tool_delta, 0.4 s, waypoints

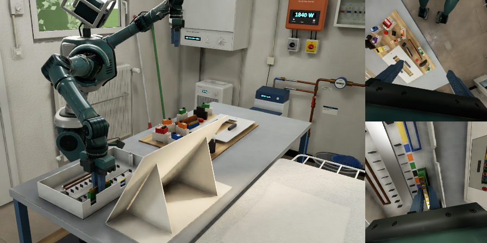R -249 580 953, 0 100 0, 84 0 -55, 13. L -33 205 1744, 0 100 0, -16 0 99, 110. Base. Camera 624, 1 34 94, 100 -4 0

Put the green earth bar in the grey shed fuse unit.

R499500503500500499494 L500500500 B500500500
